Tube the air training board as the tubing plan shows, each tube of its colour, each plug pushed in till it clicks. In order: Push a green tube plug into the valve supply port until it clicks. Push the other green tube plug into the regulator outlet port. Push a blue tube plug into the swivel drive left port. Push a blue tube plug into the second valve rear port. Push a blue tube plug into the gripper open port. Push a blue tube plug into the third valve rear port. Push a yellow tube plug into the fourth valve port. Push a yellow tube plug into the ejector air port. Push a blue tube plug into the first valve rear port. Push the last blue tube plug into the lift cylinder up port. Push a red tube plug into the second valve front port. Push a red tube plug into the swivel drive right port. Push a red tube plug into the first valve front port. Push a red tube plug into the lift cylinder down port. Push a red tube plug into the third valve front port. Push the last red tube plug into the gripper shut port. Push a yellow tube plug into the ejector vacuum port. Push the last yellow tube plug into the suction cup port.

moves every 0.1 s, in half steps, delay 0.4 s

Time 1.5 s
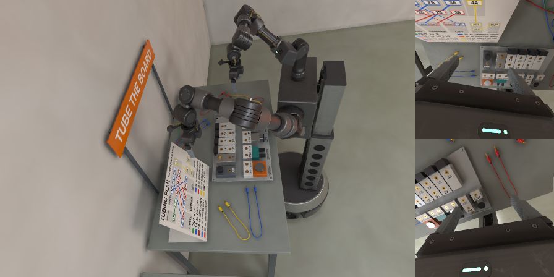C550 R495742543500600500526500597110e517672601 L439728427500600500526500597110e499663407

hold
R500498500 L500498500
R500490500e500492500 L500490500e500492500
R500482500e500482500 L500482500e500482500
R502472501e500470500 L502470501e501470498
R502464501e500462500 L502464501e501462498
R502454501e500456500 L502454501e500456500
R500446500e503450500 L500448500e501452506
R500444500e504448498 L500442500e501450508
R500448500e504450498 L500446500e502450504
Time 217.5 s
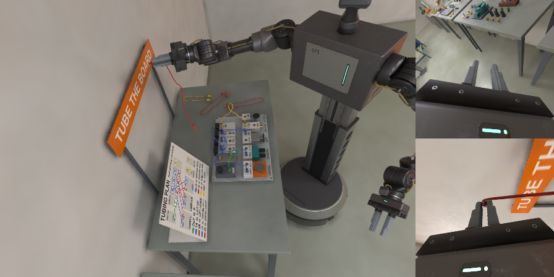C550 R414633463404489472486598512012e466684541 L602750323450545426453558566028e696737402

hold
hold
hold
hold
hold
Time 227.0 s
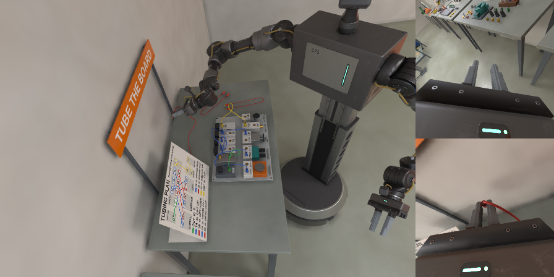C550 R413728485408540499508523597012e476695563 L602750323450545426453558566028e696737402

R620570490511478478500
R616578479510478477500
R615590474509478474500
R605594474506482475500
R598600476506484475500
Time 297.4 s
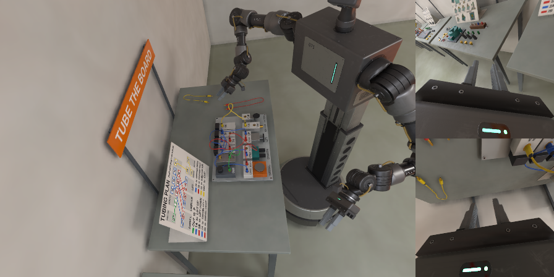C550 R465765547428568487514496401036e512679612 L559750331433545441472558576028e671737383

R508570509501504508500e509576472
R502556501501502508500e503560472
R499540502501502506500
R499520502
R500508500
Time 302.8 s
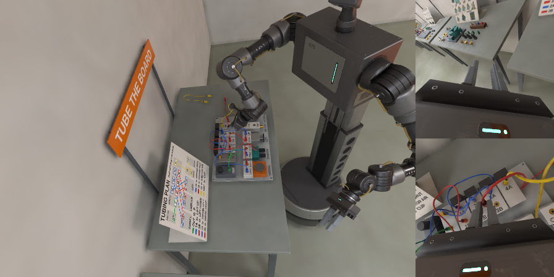C550 R477775488439577521534502594012e487671489 L560750331433545441472558576028e671737383

R502506501
hold
hold
hold
R500476503
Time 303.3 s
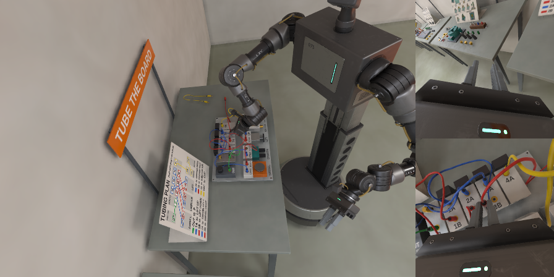C550 R478785489440577521533500594012e489683490 L559750331433545441472558576028e671737383

R500452503
R501442506
R499448514e496450495
R497468530e492464504
R493486542e487482518
R495510549
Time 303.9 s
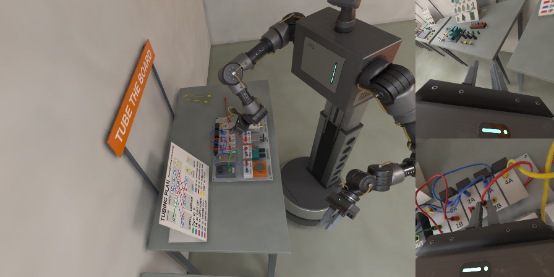C550 R478780489440578520533500594012e487677490 L559750331433545441472558576028e671737383

R500526547
R502542531e494546525
R500546513e496548522
R500544500e502544514
R502534494
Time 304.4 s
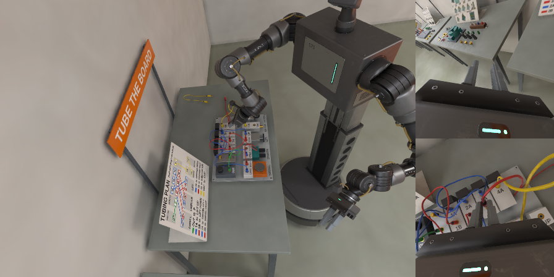C550 R477775496440578521533500594012e485672493 L559750331433545441472558576028e671737383

R500520487
R499508482
R498500479
R500498483
R498498489
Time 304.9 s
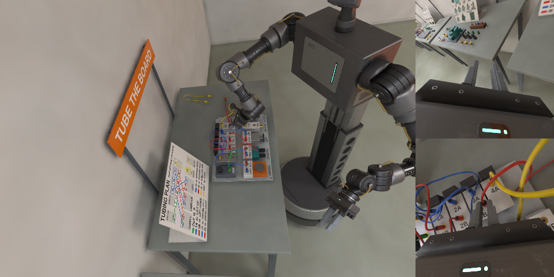C550 R477785500440577521533500594012e485683497 L559750331433545441473558576028e671737384

hold
hold
hold
R502500497504500508500
R502500494506500515500
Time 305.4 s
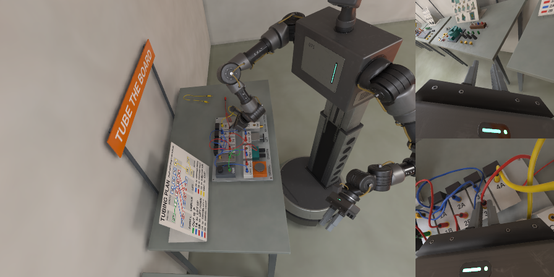C550 R477786496440577521533500594012e486683495 L559750331433545441472558576028e671737384

R503500492505500514500
hold
R500500500
hold
R499502502
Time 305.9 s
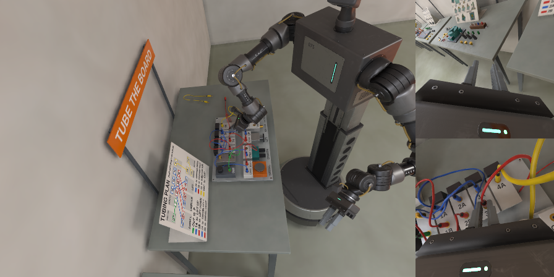C550 R477786495436573523533499594012e490686490 L559750331433545441472559576028e671737384

hold
hold
R500502500
R499506504
R497508508
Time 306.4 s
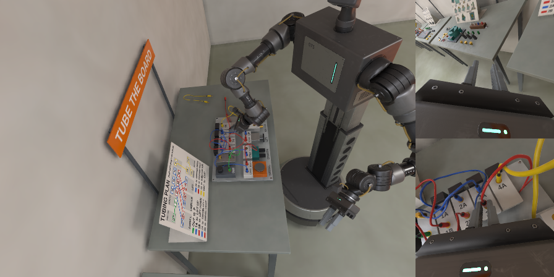C550 R477786495435572523533500594012e490687490 L559750331433545441472559576028e671737384

R498510506
R499510502e498512509
R500512500
R500512500
R499514502
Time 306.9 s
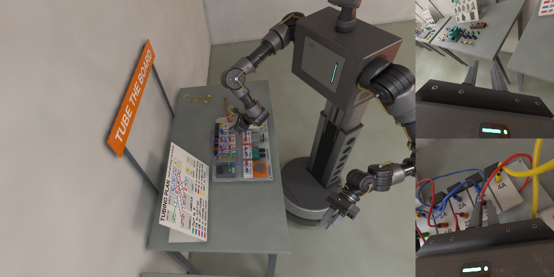C550 R477787496435572523533500594012e490688490 L559750331433545441472558576028e671737384

R499516502
R499516502
R500516500
R500520500
R500524500
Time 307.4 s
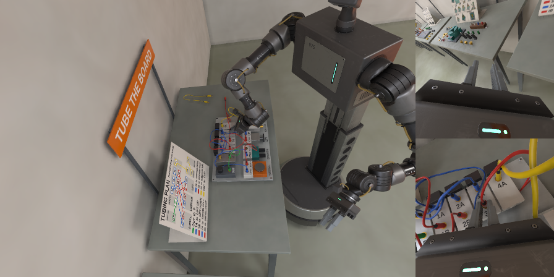C550 R477789496435572523533500594012e491691491 L559750331433545441472558576028e671737384

R499524502
R497502500500500500500
R500502500500500497500
hold
hold
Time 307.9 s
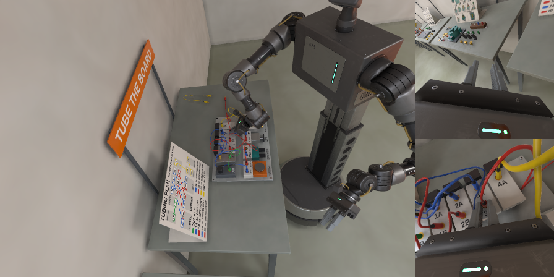C550 R477791496434571524533500594012e491692491 L560750331433545441472558576028e671737384

hold
hold
R500502500498500499518
hold
hold
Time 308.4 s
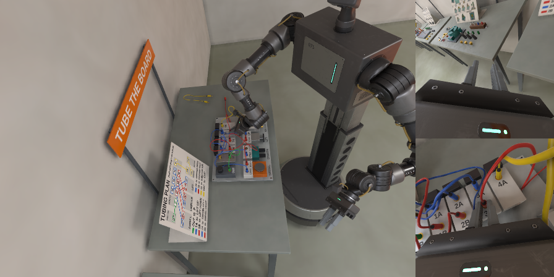C550 R477791496434572524533499594012e491692491 L559750331433545441472558576028e671737383

R502500501
R502498501
R501480498500500497500
R501458498499502492500
R502426497496506479500
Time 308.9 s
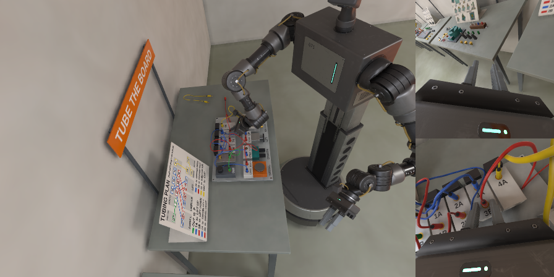C550 R477791496435572523533500594030e491692491 L559750331433545441472558576028e671737383

R504402495491512466500
R503374492477522460500
R502362491464534465500
R481370498450556477500
R454392505441578488500
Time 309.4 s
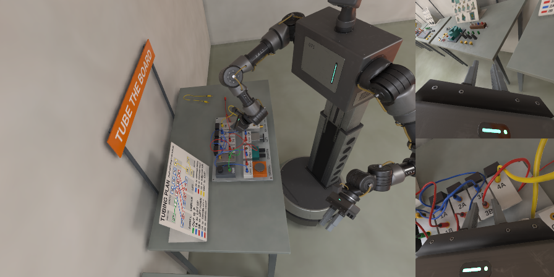C550 R478781495442578523535499594030e483676498 L559750331433545441472558576028e671737384

R429420511440596497500
R417450517442602501500e499470632
R417474530448604503500e503498612
R420486543450606503500e507510610
R432496554454606501500e509522597
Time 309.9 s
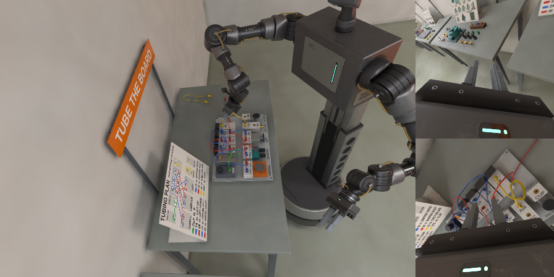C550 R472751495466594508573521566030e475648534 L559750331432545441472558576028e671737383

R436502565457608500500e514520591
R446508572461606498500
R454514578464608495500
R467520583466608495500
R480526590470610493500
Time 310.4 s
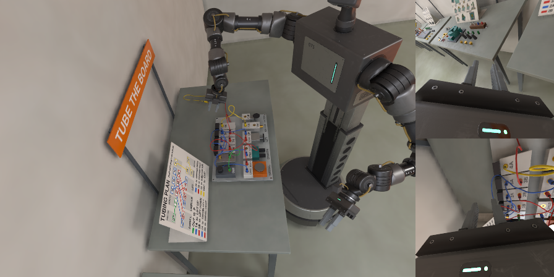C550 R454746504466594498591532472030e477650559 L559750331433545441473558576028e671737384

R494534598475612494500e521528558
R506536602479614492500e520524550
R513540602484616491500e520520543
R516538602490618493500
R527542603502620494500
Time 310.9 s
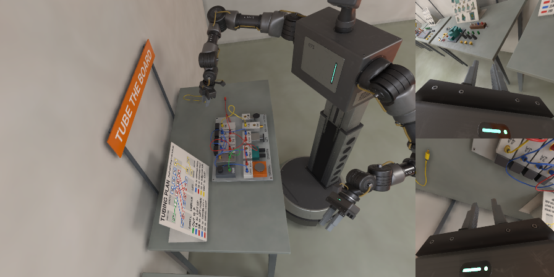C550 R445751525470595501529510405030e482657577 L559750331433545441473558576028e671737383

R543544605512620497500
R558548606526614499500
R565552609539608504500e484532465
R568554606551590509500e471534436
R566556605560572513500e471550423
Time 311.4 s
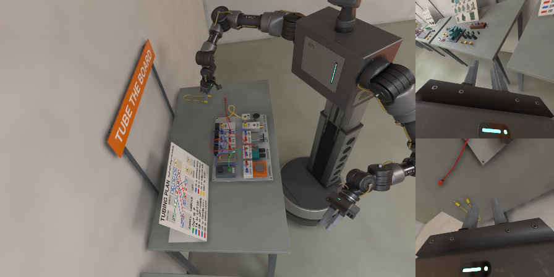C550 R450761550485597518435503424030e485663584 L559750331433545441472558576028e671737384

R554562588559546515500e479576422
R544574571554526518500e487598415
R528580543541510516500
R512576517529500512500
R504564501517496508500
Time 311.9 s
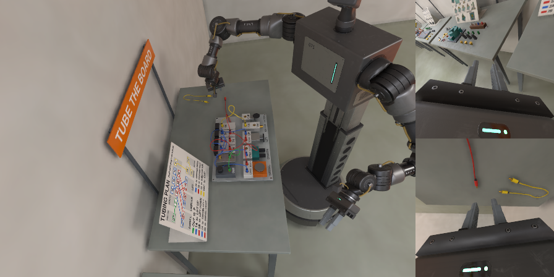C550 R464773574505585552401512491030e481671574 L559750331433545441472558576028e671737383

R502548497
R501528498502498501500
hold
hold
hold
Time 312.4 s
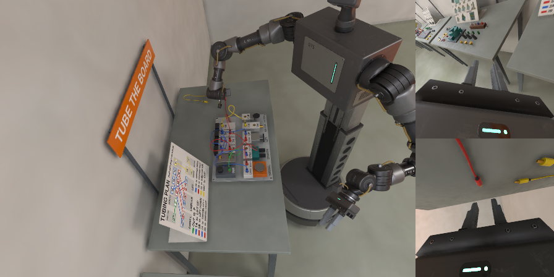C550 R471791584504565576400501505030e480693556 L559750331433545441472558576028e671737383

hold
R503520500500498500500
R506540502
R508548503503496500500
R506540502
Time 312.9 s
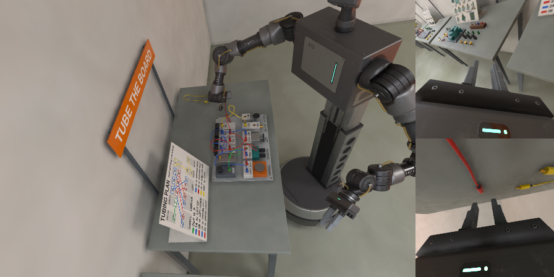C550 R471794584503564577400500504030e481696554 L559750331433545441472559576028e671737383

R503524500
hold
hold
hold
R500500500500500500471
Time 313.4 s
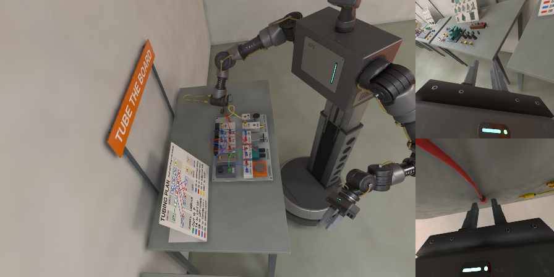C550 R472803585502563578400500502030e484704550 L559750331433545441472558576028e671737383

hold
hold
hold
hold
hold
hold
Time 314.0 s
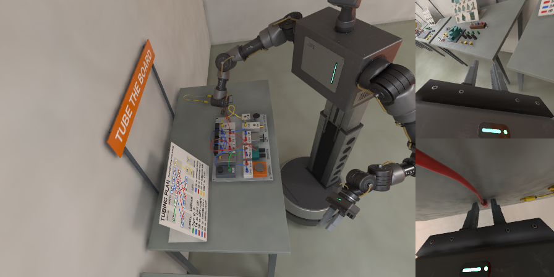C550 R472803584502563578400500502013e484704550 L559750331433545441472558576028e671737383

hold
R502478501494504501500
R500454503488510499500
R499436502475522496500
R500432497465532494500e490404593
R500432490456540495500e501402601
R500432480452542497500
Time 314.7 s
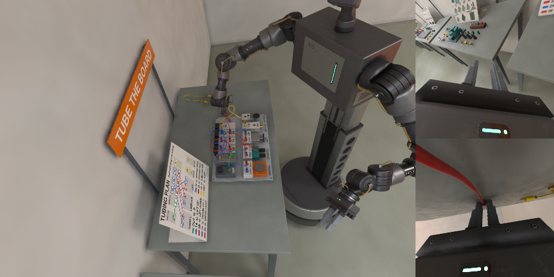C550 R472801584503565576400500504012e482699555 L559750331433545441472558576028e671737383

R501430468447540500500
R501426456446538505500
R501422448444536508500
R502420444444534511500
R503414440443534512500
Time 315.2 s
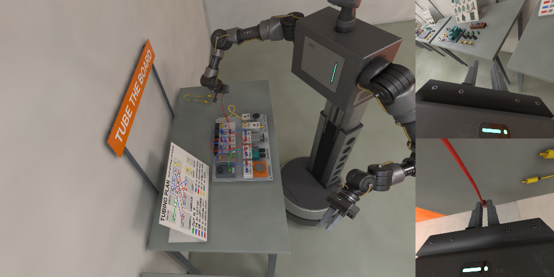C550 R472784582523585548405508530012e484677579 L559750331433545441472559576028e671737384

R502408434443534512500
R500400427444532511500
R497394418447528510500
R497396410454520508500
R502400404458514506500
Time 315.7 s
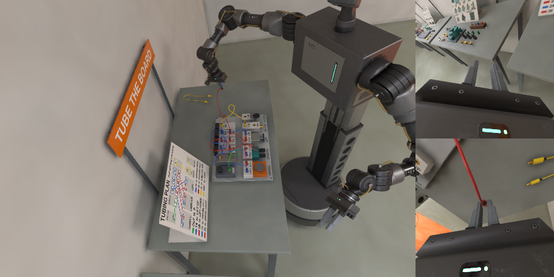C550 R472767570522598503415518549012e497667601 L559750331433545441472558576028e671737384

R511412396466508502500
R519422389473502500500
R523434382480496500500
R525444376486492499500e457482468
R527458370490492500500
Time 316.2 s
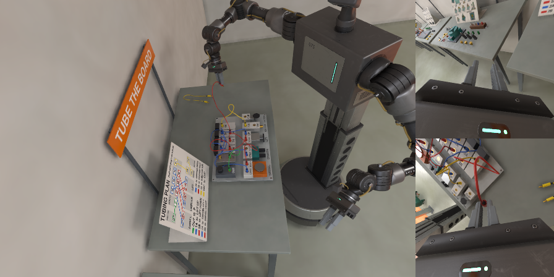C550 R472740548509590458424534556012e513663615 L559750331433545441472559576028e671737384

R530474367494492501500
R530502370499494504500
R529524369501498506500
R525538371501504508500e423508399
R526544372500508513500e427512387
